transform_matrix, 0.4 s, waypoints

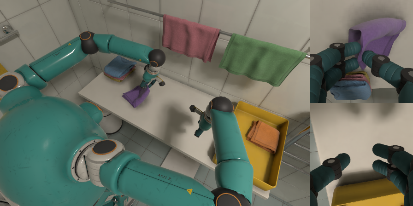R 409 -383 988, 17 19 -97, 98 2 18, 28, tips 0 -23 146, 12 22 147, -12 22 147. L 474 -40 993, 6 33 -94, -99 16 -1, 1, tips 0 9 144, 12 -9 145, -12 -9 145. Base. Camera -9 -459 1667, 48 37 -79, 58 -81 -2
right matrix: -0.057 0.984 0.168 0.409 0.981 0.024 0.195 -0.383 0.188 0.176 -0.966 0.988; gripper: 0.028; thumb: 0.000 -0.023 0.146; index: 0.012 0.022 0.147; middle: -0.012 0.022 0.147
left matrix: -0.151 -0.986 0.065 0.474 -0.928 0.164 0.334 -0.040 -0.340 -0.010 -0.940 0.993; gripper: 0.001; thumb: 0.000 0.009 0.144; index: 0.012 -0.009 0.145; middle: -0.012 -0.009 0.145
base: 0.000 0.000 0.000

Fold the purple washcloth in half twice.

right matrix: -0.057 0.984 0.168 0.409 0.981 0.024 0.195 -0.383 0.187 0.176 -0.966 0.988; middle: -0.012 0.022 0.146
left matrix: -0.155 -0.986 0.058 0.469 -0.934 0.165 0.316 -0.024 -0.321 -0.005 -0.947 1.010; gripper: 0.000; thumb: 0.000 0.001 0.140; index: 0.012 -0.003 0.143; middle: -0.012 -0.002 0.142
